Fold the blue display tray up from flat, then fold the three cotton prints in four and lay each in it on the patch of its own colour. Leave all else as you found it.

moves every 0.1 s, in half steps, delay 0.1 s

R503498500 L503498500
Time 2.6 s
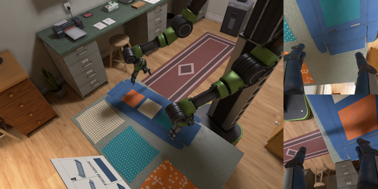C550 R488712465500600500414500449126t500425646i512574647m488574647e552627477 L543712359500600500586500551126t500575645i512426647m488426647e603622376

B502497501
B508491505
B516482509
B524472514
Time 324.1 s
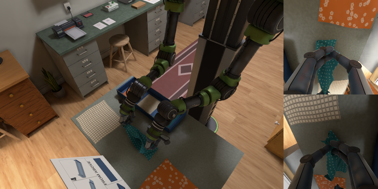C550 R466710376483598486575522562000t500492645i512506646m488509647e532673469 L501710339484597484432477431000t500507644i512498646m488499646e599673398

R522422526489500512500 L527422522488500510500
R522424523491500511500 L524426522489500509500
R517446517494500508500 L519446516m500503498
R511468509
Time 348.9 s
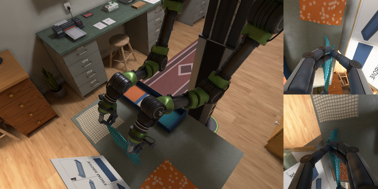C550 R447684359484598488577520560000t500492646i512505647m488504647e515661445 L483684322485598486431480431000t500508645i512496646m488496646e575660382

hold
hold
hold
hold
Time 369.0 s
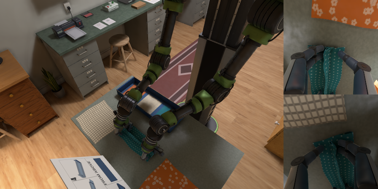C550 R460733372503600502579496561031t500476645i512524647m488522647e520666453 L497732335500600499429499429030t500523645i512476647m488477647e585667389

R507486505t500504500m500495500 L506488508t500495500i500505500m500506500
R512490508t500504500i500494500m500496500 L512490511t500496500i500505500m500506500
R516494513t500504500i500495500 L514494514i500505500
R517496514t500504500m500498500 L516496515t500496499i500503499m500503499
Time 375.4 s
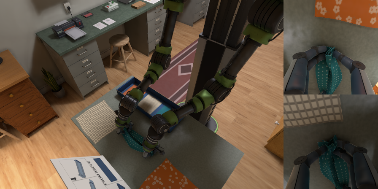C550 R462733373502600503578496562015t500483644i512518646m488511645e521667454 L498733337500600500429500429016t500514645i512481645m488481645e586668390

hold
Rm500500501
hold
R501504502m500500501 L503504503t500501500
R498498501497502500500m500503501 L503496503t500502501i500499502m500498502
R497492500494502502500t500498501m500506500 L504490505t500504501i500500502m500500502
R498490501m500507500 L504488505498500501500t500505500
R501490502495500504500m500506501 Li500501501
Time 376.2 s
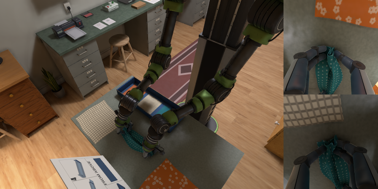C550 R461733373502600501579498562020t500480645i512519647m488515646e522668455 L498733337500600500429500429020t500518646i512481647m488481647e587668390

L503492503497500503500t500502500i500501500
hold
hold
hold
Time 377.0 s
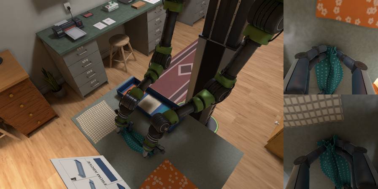C550 R461731373499600499579501561028t500477646i512522647m488522647e523668457 L498731337498600498429497429027t500523646i512479647m488479647e588669391

R497494500492500509500i500516500 L495492494492500506500i500483500
R496496498494500508500 L494494492492500506500
R495498497494500508500m500504500 L494496492492500506500
R495498497494500508500 L494498492494500508500
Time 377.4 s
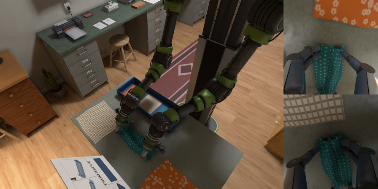C550 R461731372495600496579507561059t500461645i512537647m488537646e524669458 L497730336495600494430493429058t500538646i512463647m488463647e589669392

R496498495492500509500 L495498494494500508500
R497496497492500509500 L495498494494500508500
R497496497492500509500 L496496495492500506500
R496496498494500508500 L497496497492500506500
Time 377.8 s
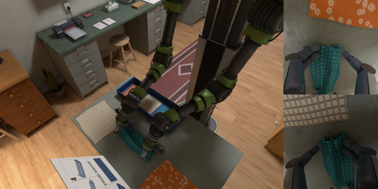C550 R459730371490599492578513561060t500461645i512538647m488538646e525670460 L496730334491599491430487430059t500539646i512462647m488462647e590670392

R496496498494500508500 L500496500492500506500
R496496498494500508500 L501498502492500506500
R497496497494500508500 L503498503494500508500
R499498498495500507500 L503498503495500507500
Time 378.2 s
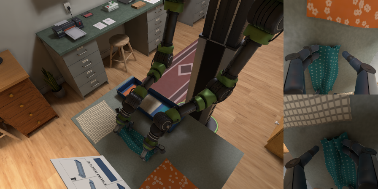C550 R458730371485598488577519560060t500461645i512538647m488538647e526670461 L496730334487598487431481431060t500539646i512462647m488462647e592670393

R500498500
hold
hold
hold
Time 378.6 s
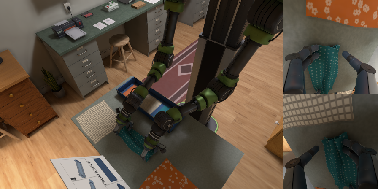C550 R458730371483598487577521560060t500461645i512538647m488538647e527671462 L496730334485598486431479431060t500539646i512462647m488462647e593671394

R501502502 L501500502
R504504505 L503504503
R504506505 L504506505
L504508505
L503506503
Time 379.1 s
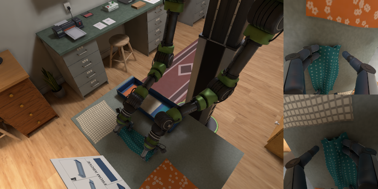C550 R458731371483598487577521560060t500461645i512538647m488538647e527671462 L496731335485598486431479431060t500539646i512462647m488462647e593671394

L501506502
R505500503 L503506503
R509502508 L508504506m500499500
R513502512 L511504509
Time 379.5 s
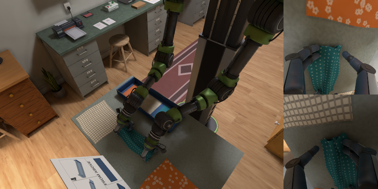C550 R459731371483598487577521560060t500461645i512538647m488538647e527671462 L496731335485598486431480431059t500539646i512463646m488463646e593671394

R516502515 L514502514m500498500
R517502517 L516502515i500497500
R517502517 L516502515m500497500
R517502517 L517502514
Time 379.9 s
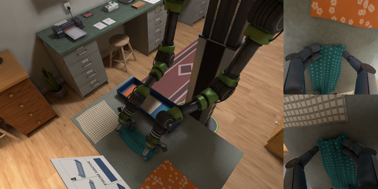C550 R461731374483598487577521560059t500461645i512537646m488537646e529672465 L498731337485598486431479431058t500539646i512463646m488463646e596672396

R517502517i500502500m500501500 L514504514i500497501m500496501
R517502517 L514504514
R517502517i500503500m500502500 L516504515i500497501
R517502517 L517504517
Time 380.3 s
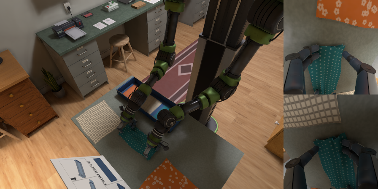C550 R464731376483598487577521560059t500461645i512536646m488537646e531673468 L500731338485598486431479431059t500539646i512463647m488463647e598672397

R517502517i500504501 L519504516i500496500
R518502519m500503501 L516504515
R520504517i500504501 L516504513m500496500
R516504515 L513504512
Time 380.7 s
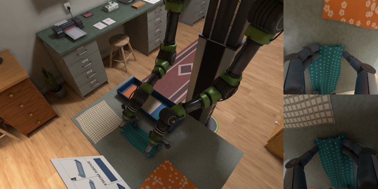C550 R467731379483598487577521560059t500461645i512537646m488537647e533674471 L503731341485598486431480431060t500539646i512462646m488463646e600673398

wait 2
Rm500503500 Li500497501m500496501
hold
Ri500504501m500504500
R503500503t500504500i500498500m500497500 L504502502t500496500i500503500m500502500
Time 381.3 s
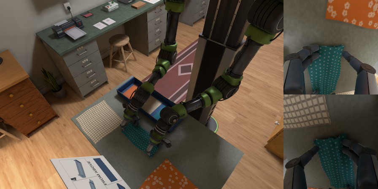C550 R467731379484598487577521560060t500461645i512537646m488538646e534674472 L503731341485598486431480431060t500539646i512462647m488462647e601673399

R503476503t500512500i500489500m500488500 L504490502t500488500i500512500m500512500
R503450500500502500500t500512500i500488500 L504476502t500488500i500512500m500512500
R506444492502514496500t500511500i500489500m500489500 L501460502t500489500i500512500m500512500
R514456486502528490500t500508498i500494499m500494499 L503454500498498501500t500495500i500505500m500505500
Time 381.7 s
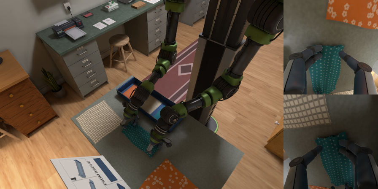C550 R468726379484598488578520559037t500473645i512526647m488527647e534674472 L503728341485598486431480431037t500527646i512473647m488473647e602673399

R519472482504540486500t500502500i500497500m500497500 L509458492500496500500t500497499i500502499m500502499
R522482479505544485500t500507499i500494499m500495499 L516466481500492500500t500489497i500508498m500508498
R522484476507546484500t500515495i500487497m500488497 L521472472502490499500t500496499i500503499m500503499
R520486478507546484500t500503500i500498500m500497500 L522474468502488499500t500492498i500506499m500506499
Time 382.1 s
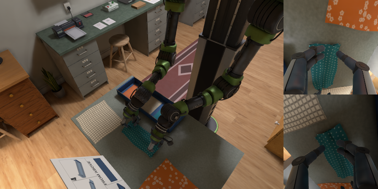C550 R471722376490599493591512540021t500482644i512519645m488520645e531672465 L505723339486598485433480428023t500519644i512479645m488479645e602673399

R522486479506546482500t500494502i500504501m500503501 L524474469502488499500t500505501i500498501m500498501
R522486479506546482500 L525474468500488500500
R522484479507546484500 L525476468499488498500t500506502
R522486479507546484500 L524476469499488498500
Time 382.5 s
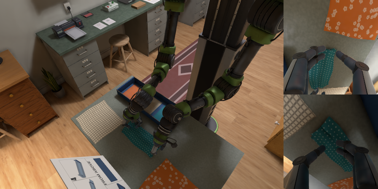C550 R475720372499600498599501513029t500476645i512522646m488522646e528669456 L509718333487598485439480424029t500523645i512478646m488478646e602673398

R522490479505548488500 L524476469500488500500
R520494480504548492500 L524476469502488499500
R521498482503550497500 L524474469502488499500
R521502482503550500500 L524474466502488499500
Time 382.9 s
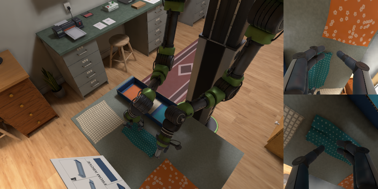C550 R478720369504600500599496489030t500476646i512523646m488522646e526665448 L513715328489598485443481420029t500524646i512478646m488477646e602673397

R521504482503550503500 L524474469500488500500
R521506482501548504500 L525476468500488500500
R522504479501548504500 L524474469499488498500
R521506482501550504500 L524474469500490497500
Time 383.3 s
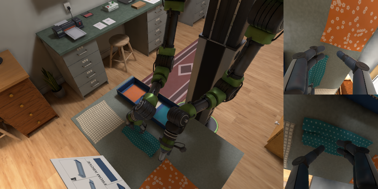C550 R481721366502600500593498463030t500476646i512523646m488522646e526662441 L516711323490598484449481416029t500524646i512478646m488477646e601673395

R520504480503550503500 L524474469502490499500
R521506482504550505500 L524476469502488499500
R521506482504548505500 L524476469500488500500
R520506483501546504500 L524476469500488500500
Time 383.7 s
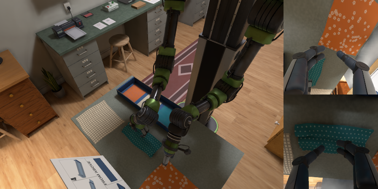C550 R484722363500600501579501439030t500476646i512523646m488522646e525657433 L520708318492598484454482413029t500524646i512478646m488477646e600672393

R515502487500534503500 L516482479
L509488489
hold
hold
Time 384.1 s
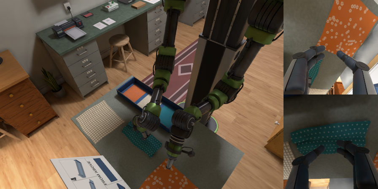C550 R486722361498600501569502428030t500476646i512523646m488522646e524654429 L522705315492598484457482412029t500524646i512478646m488477646e600672392

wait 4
R500498506
L500498503
hold
hold
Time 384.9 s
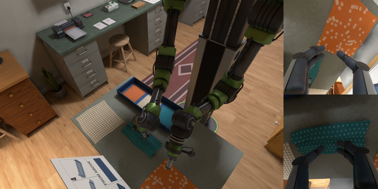C550 R486722361499600501569502428030t500476646i512523646m488522646e524654429 L522705315492598484457482412029t500524646i512478646m488477646e600672392

hold
R500510503t500498500i500502500m500503500
R500522503500498500500
R498532504m500502500
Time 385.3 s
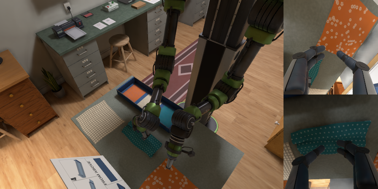C550 R486724361499600501569502428033t500475646i512524646m488524646e524654429 L522705315492598484457482412029t500524646i512478646m488477646e600672392

R498536504501496502500
R498536504
R498534504500496500500
R498524504
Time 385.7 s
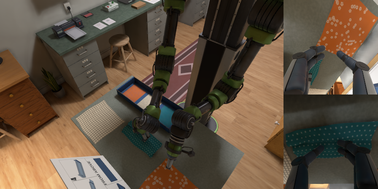C550 R485730361498600502571503429034t500474646i512525646m488525646e524652428 L522705315492598484457482412029t500524646i512478646m488477646e600672392

R500512503500498500500
hold
hold
hold
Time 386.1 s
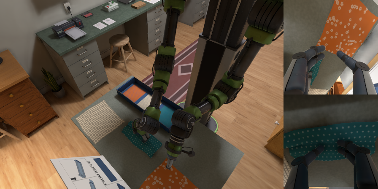C550 R485731361498600502571503430034t500474646i512525646m488525646e524652427 L522705315492598484457482412029t500524646i512478646m488477646e600672392

hold
R500502503
R500506503
R500510503
R500510503
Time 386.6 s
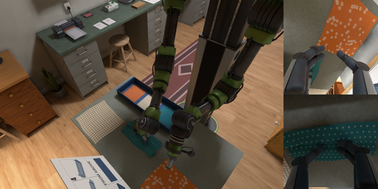C550 R485732361498600502571503430034t500474646i512525646m488525646e524651427 L522705315492598484457482412029t500524646i512478646m488477646e600672392

R500508503
R500506503
R501506504
Ri500501501m500501501
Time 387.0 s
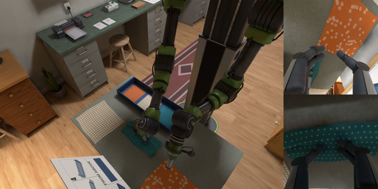C550 R485733361498600502571503430033t500474646i512524646m488524646e523651426 L522705315492598484457482412029t500524646i512478646m488477646e600672392

Ri500502501
R500506506500500500500
hold
Rm500502501
Ri500503501
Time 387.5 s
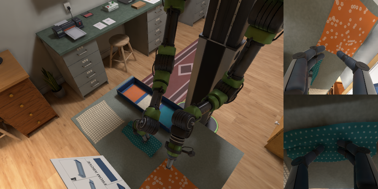C550 R485733361499600501572502430033t500474646i512524646m488524646e523651427 L522705315492598484457482412029t500524646i512478646m488477646e600672392

hold
Ri500503502m500502502
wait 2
R500506506497500497500
R500506506493500495500i500503501
R500506506493500495500m500503501
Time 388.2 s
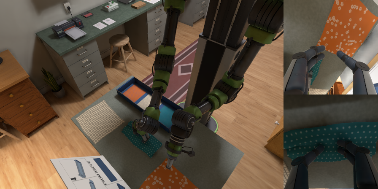C550 R485733361500600500572500430033t500474646i512524647m488524647e523652428 L522705315492598484457482412029t500524646i512478646m488477646e600672392

R501506504496500495500i500504501
hold
hold
Rt500499500m500503500
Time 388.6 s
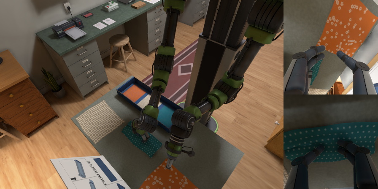C550 R485733361502600498572497430034t500474645i512525647m488525647e523653429 L522705315492598484457482412029t500524646i512478646m488477646e600672392

hold
R501504504i500503500
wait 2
Rm500501500
hold
Rt500499501i500501500
hold
R503506503501500502500m500500501
R503506503503500503500i500500501
Rt500498501
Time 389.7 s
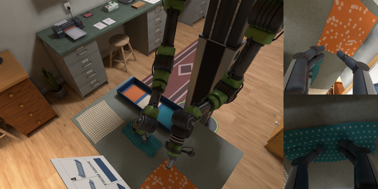C550 R485733361501600499572498430035t500474646i512526647m488526647e523653429 L522705315492598484457482412029t500524646i512478646m488477646e600672392

hold
hold
Rt500499500i500501500m500501500
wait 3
Rt500504500i500496500m500496500
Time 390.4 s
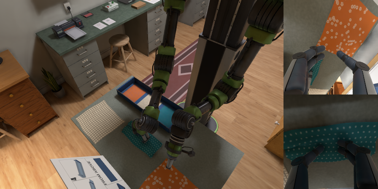C550 R485733361500600499572499430034t500474646i512525646m488525647e523653429 L522705315492598484457482412029t500524646i512478646m488477646e600672392

Rt500505500m500495500
Rt500505500i500495500
Rt500505500i500495500m500495500
R500506506t500505500m500495500
Rt500505500i500496500
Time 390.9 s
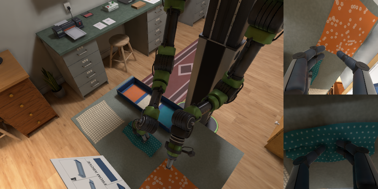C550 R485733361500600499572499430025t500479646i512521646m488520646e523653429 L522705315492598484457482412029t500524646i512478646m488477646e600672392

Rt500506500i500496500m500495500
R501508504t500506500i500496500
Rt500506499i500496500m500496500
R501506504t500506499i500496500m500496500
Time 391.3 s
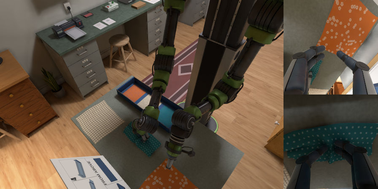C550 R485733361500600499572499430015t500485646i512517646m488516646e523653428 L522705315492598484457482412029t500524646i512478646m488477646e600672392

Rt500505500i500496500m500496500
Rt500504500m500496500
Rt500504501i500496501m500496501
Rt500504500
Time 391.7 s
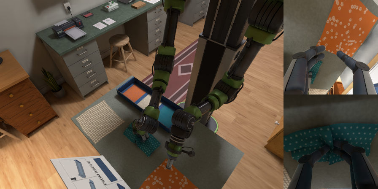C550 R485733361500600499572499430006t500490645i512514646m488512646e523653428 L522705315492598484457482412029t500524646i512478646m488477646e600672392

Rt500505500i500496500m500496500
Rt500506500i500495500m500495500
Ri500495500m500495500
Rt500501499i500494500m500494500
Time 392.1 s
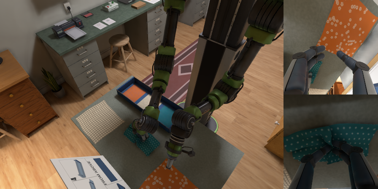C550 R485733361500600499572499430001t500493647i512512647m488510647e523653428 L522705315492598484457482412029t500524646i512478646m488477646e600672392

Rt500506497i500496498m500496498
Rt500510496i500494497m500493497
Rt500513495i500493497m500492497
R500506506m500492497
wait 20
R501488504497502497500
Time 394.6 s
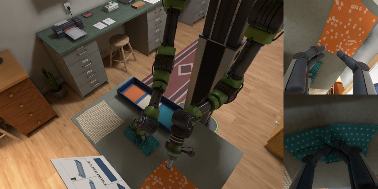C550 R485733361500600499572499430000t500494646i512510647m488509647e523653428 L522705315492598484457482412029t500524646i512478646m488477646e600672392

R501476507495502494500
R501462507492502491500
R501456507491500489500
R502458506488500486500
